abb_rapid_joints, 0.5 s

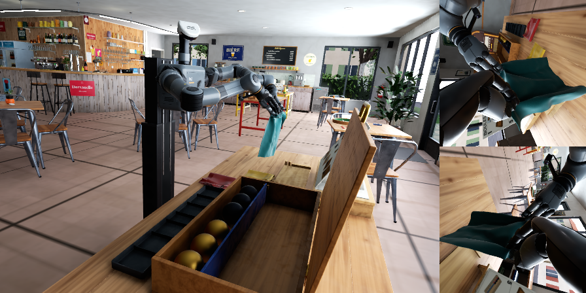R joints 57 51 -53 122 53 -55 -23, 580 11 298, 64 -1 -77, -1 100 -3, 0, tips 14 47 119, 24 54 124, 6 58 125, -13 51 121. L joints 70 90 -70 127 95 -30 -54, 582 168 297, 64 -1 -77, 4 100 3, 0, tips 16 -51 118, 24 -54 124, 6 -54 123, -13 -51 121. Torso joints 681. Base. Camera 848 -1445 495, -34 90 -26, 93 37 6
T_ROB_R: MoveAbsJ [57.1,51.4,-53.2,121.8,53.0,-55.4,-22.6], vmax, fine, tool0;
T_ROB_R: g_MoveTo 0.0;
T_ROB_R: Set_thumb [13.5,47.1,119.1];
T_ROB_R: Set_index [24.2,54.3,123.8];
T_ROB_R: Set_middle [5.6,58.3,124.6];
T_ROB_R: Set_ring [-13.0,51.2,120.6];
T_ROB_L: MoveAbsJ [70.1,90.3,-69.7,126.9,95.1,-29.7,-53.6], vmax, fine, tool0;
T_ROB_L: g_MoveTo 0.0;
T_ROB_L: Set_thumb [15.7,-51.0,118.2];
T_ROB_L: Set_index [24.1,-53.9,123.5];
T_ROB_L: Set_middle [5.6,-53.6,123.0];
T_ROB_L: Set_ring [-12.9,-51.0,121.1];
Set_torso [680.6];
Set_base [0.0,0.0,0.0];

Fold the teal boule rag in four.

T_ROB_R: Set_thumb [21.3,70.2,106.1];
T_ROB_R: Set_index [22.5,37.1,115.4];
T_ROB_R: Set_middle [5.6,46.9,119.3];
T_ROB_L: Set_thumb [20.7,-70.1,106.9];
T_ROB_L: Set_index [23.2,-36.6,114.9];
T_ROB_L: Set_middle [5.6,-46.4,119.1];
T_ROB_L: Set_ring [-13.1,-51.6,121.1];
Set_base [0.1,0.0,0.0];
